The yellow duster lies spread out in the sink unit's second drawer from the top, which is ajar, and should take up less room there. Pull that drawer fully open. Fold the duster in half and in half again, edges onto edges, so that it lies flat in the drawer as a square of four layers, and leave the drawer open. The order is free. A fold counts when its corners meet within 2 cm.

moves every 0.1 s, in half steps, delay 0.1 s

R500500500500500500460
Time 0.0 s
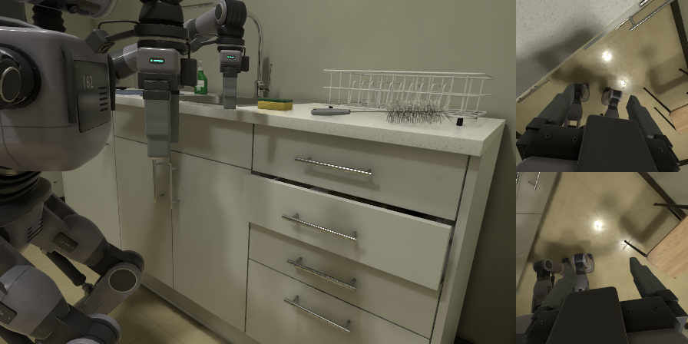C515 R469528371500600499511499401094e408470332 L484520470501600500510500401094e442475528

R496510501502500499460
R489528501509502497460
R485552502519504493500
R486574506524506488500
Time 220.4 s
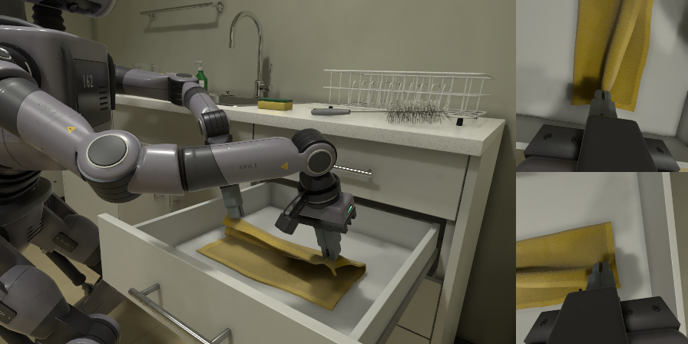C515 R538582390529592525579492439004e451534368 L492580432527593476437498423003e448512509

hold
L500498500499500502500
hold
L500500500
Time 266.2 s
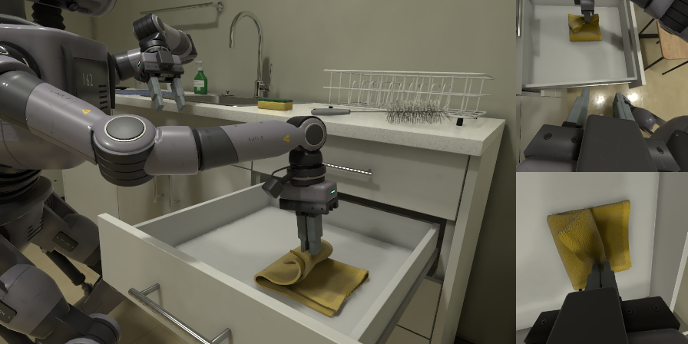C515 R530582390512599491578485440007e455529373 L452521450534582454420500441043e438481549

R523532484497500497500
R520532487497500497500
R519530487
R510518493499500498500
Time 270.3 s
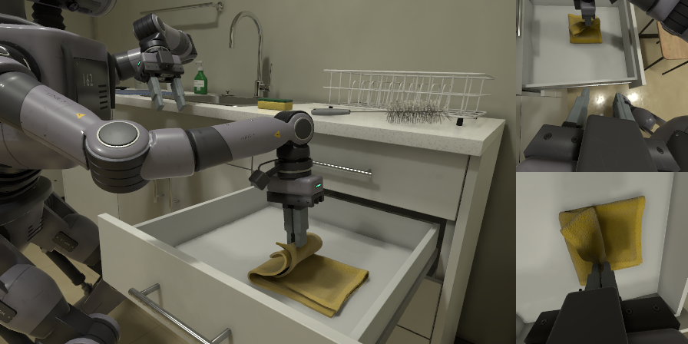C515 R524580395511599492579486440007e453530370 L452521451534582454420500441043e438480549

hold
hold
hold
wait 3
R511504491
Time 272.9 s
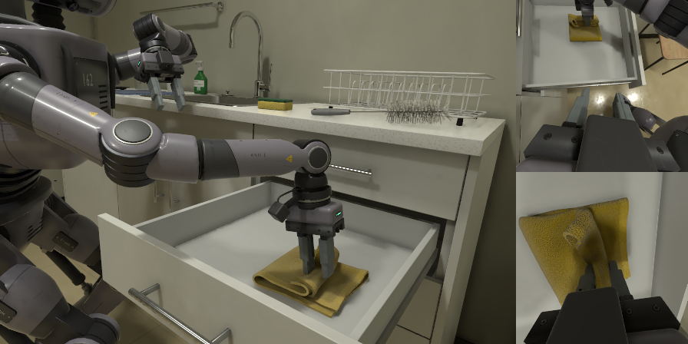C515 R532590388514598489578482440028e456530376 L452521451534582454420500441043e438480549

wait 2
R500490500
R501472498
R501454498
R501446496
R501448498
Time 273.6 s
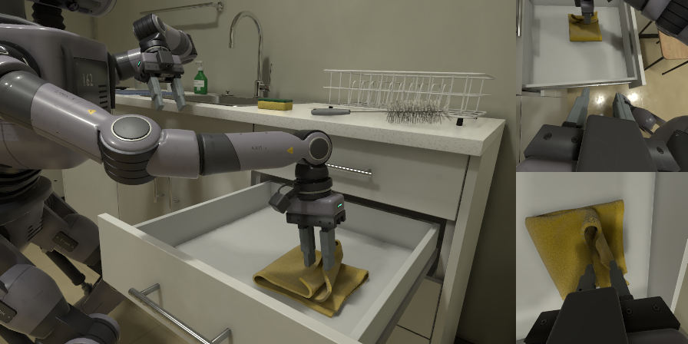C515 R532583388514598489578482440028e456527374 L452521451534582454420500441043e438480549

R501458498
R500474500
hold
R500498500
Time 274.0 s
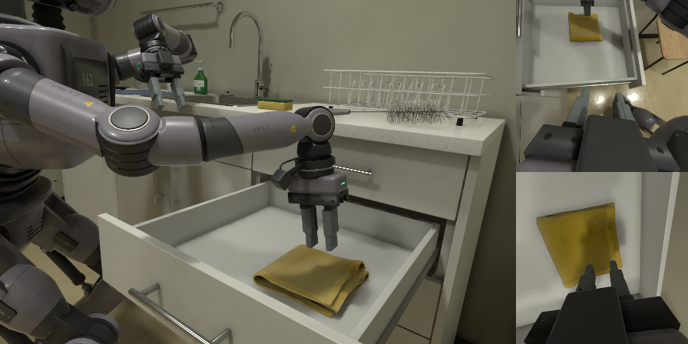C515 R533575388514598489578482440028e457525374 L452521450534582454420500441043e438481549

hold
hold
R494484505
R486464511
R480442517499500502500
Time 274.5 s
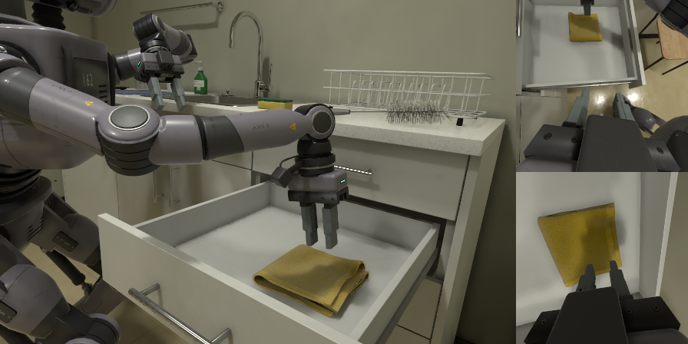C515 R532573389514598489578482440028e456524372 L452521450534582454420500441043e438480549

R472432523501500504500
R464428531
R456432535501500502500e498482485
R454440536e500482487
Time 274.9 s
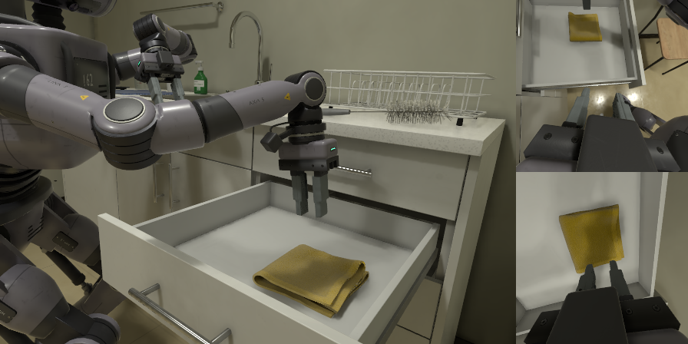C515 R526559395513599490578484440028e456521370 L452521450534582454420500441043e438480549

R451444538501500502500e500476485
R451450538e499466481
R459460532e501460484
R470472524e502470492
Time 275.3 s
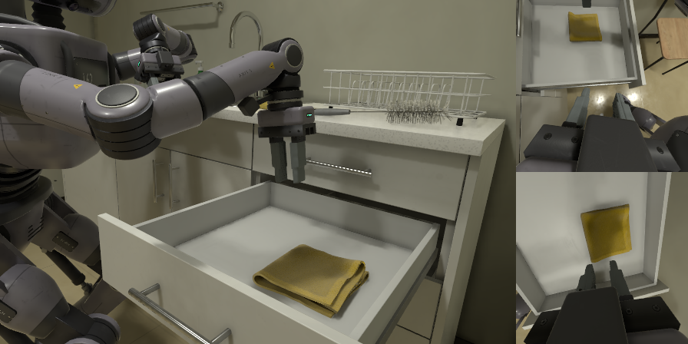C515 R515546404512599491578485440028e456514366 L452521450534582454420500441043e438480549

R481484513e501484496
R492494506e501492498
hold
R500500500
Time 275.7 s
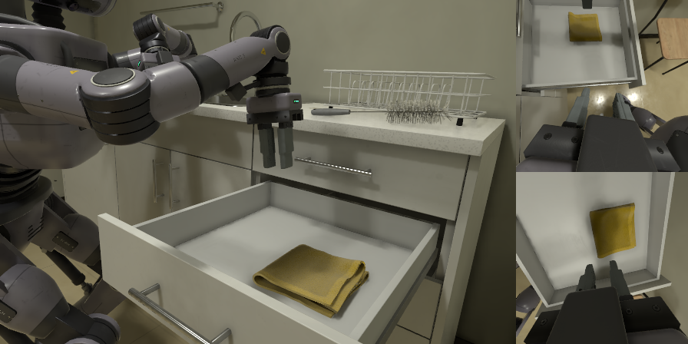C515 R513544406512599491578485440028e456512366 L452521450534582454420500441043e438480549

hold
hold
hold
hold
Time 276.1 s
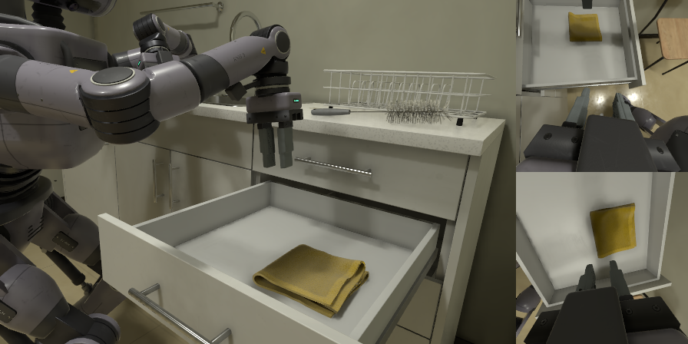C515 R513544406512599491578485440028e456512366 L452521451534582454420500441043e438480549

hold
hold
hold
hold
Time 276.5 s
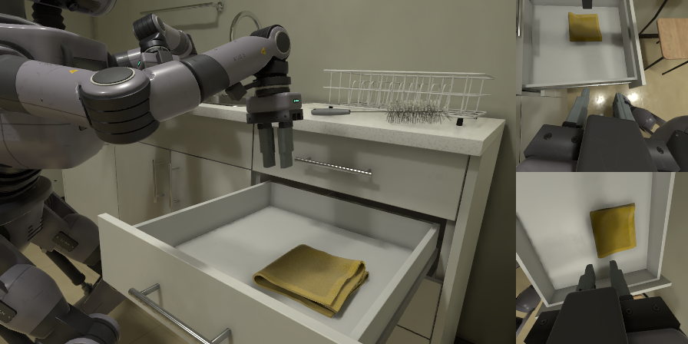C515 R513544406512599491578485440028e456512366 L452521451534582454420500441043e438480549

done
